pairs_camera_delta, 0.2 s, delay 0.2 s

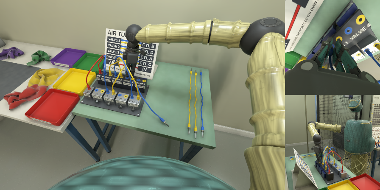R -77 -136 795, -17 66 73, 17 75 -64, 12. Camera 1449, 0 -65 -76

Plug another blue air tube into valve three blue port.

position x=-1 y=+9 z=+10 rotation rx=-0.2 ry=+0.0 rz=-0.1 grip=-12
